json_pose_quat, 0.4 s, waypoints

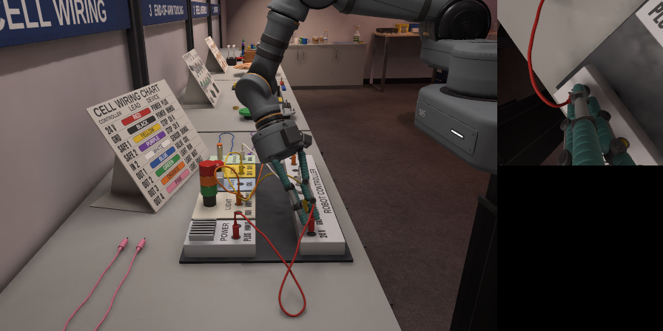R 362 -28 74, -34 47 -82, 93 5 -36, 16. Base. Camera 474 678 475, 1 -93 -37, -100 0 -2
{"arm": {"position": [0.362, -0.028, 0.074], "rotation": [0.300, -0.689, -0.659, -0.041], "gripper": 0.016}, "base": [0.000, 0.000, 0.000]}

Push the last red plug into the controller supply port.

{"arm": {"position": [0.361, -0.029, 0.072], "rotation": [0.278, -0.691, -0.666, -0.035], "gripper": 0.009}}
